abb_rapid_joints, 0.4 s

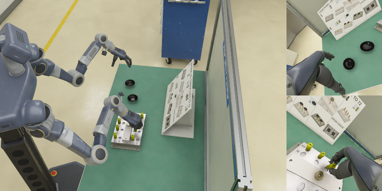R joints 21 47 -76 88 9 -93 80, 532 -87 83, 0 0 -100, 90 -44 0, 12, tips 15 32 125, 24 58 126, 6 60 126, -10 41 60, -21 40 55. L joints 26 45 8 71 23 -91 -47, 580 391 151, 0 0 -100, -94 34 0, 96, tips 15 12 123, 23 -106 124, 6 -106 125, -10 -40 66, -21 -39 60. Torso joints 670. Base. Camera 292 -1068 1394, 20 66 -72, 95 -31 -2
T_ROB_R: MoveAbsJ [21.1,46.9,-75.7,87.8,8.6,-93.3,79.6], vmax, fine, tool0;
T_ROB_R: g_MoveTo 11.6;
T_ROB_R: Set_thumb [15.0,32.3,124.8];
T_ROB_R: Set_index [24.1,57.9,126.4];
T_ROB_R: Set_middle [5.9,60.0,125.5];
T_ROB_R: Set_ring [-9.9,41.1,60.3];
T_ROB_R: Set_little [-21.3,40.3,54.6];
T_ROB_L: MoveAbsJ [26.0,44.8,7.5,71.1,23.2,-91.1,-46.7], vmax, fine, tool0;
T_ROB_L: g_MoveTo 96.0;
T_ROB_L: Set_thumb [15.1,12.3,123.0];
T_ROB_L: Set_index [23.2,-105.6,124.3];
T_ROB_L: Set_middle [6.0,-106.2,125.3];
T_ROB_L: Set_ring [-9.7,-39.7,66.5];
T_ROB_L: Set_little [-21.0,-38.9,60.1];
Set_torso [669.6];
Set_base [0.0,0.0,0.0];

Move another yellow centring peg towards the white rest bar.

T_ROB_R: MoveAbsJ [20.9,46.3,-75.9,88.3,8.2,-93.8,80.0], vmax, fine, tool0;
T_ROB_R: g_MoveTo 0.0;
T_ROB_R: Set_thumb [16.0,39.0,123.3];
T_ROB_R: Set_index [23.1,53.1,124.9];
T_ROB_R: Set_middle [5.9,56.8,124.0];
T_ROB_R: Set_ring [-10.0,41.3,60.1];
T_ROB_R: Set_little [-20.4,40.3,55.1];
T_ROB_L: MoveAbsJ [26.0,44.8,7.5,71.0,23.2,-91.0,-46.7], vmax, fine, tool0;
T_ROB_L: Set_thumb [15.0,12.0,123.1];
T_ROB_L: Set_index [22.6,-105.7,124.2];
T_ROB_L: Set_middle [5.5,-106.2,125.3];
T_ROB_L: Set_ring [-9.8,-39.8,66.2];
T_ROB_L: Set_little [-21.4,-39.1,60.7];
Set_base [0.1,0.0,0.0];
